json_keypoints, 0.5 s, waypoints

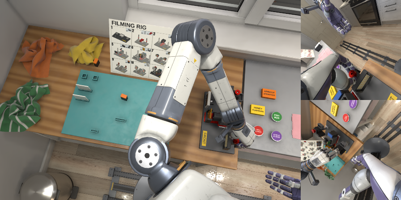R 365 -130 278, -47 88 4, 19 15 -97, 96, tips 15 -12 123, 21 106 124, 4 106 125, -13 107 122, -28 104 102. L 400 45 164, 0 0 -100, -21 98 0, 16, tips 15 -32 124, 24 -63 125, 7 -63 125, -10 -42 56, -22 -41 51. Base. Camera 38 188 1139, 21 23 -95, 74 -68 0
{"right": {"points": [421.3, -235.3, 272.9, 353.9, -138.0, 334.1, 376.0, -121.0, 221.5], "thumb": [15.0, -12.0, 123.1], "index": [21.1, 105.7, 124.2], "middle": [4.0, 106.2, 125.3], "ring": [-12.5, 106.7, 121.6], "little": [-28.1, 104.4, 102.2]}, "left": {"points": [399.9, 45.2, 284.2, 395.9, 62.7, 164.2, 403.7, 27.1, 164.3], "thumb": [15.1, -31.7, 124.4], "index": [24.1, -63.4, 125.3], "middle": [6.5, -63.0, 124.9], "ring": [-9.8, -42.1, 56.3], "little": [-21.5, -41.3, 50.9]}, "base": [0.0, 0.0, 0.000]}

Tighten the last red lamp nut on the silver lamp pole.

{"right": {"points": [421.6, -235.5, 273.3, 354.2, -138.2, 334.5, 376.3, -121.2, 221.9]}, "left": {"points": [399.3, 43.9, 284.2, 390.7, 66.0, 164.2, 407.7, 21.3, 164.3], "thumb": [15.2, -23.4, 124.2], "index": [24.3, -71.0, 125.3], "middle": [6.6, -70.4, 124.7], "ring": [-9.9, -41.7, 57.2], "little": [-20.8, -40.4, 51.5]}, "base": [-0.5, 0.6, 0.000]}
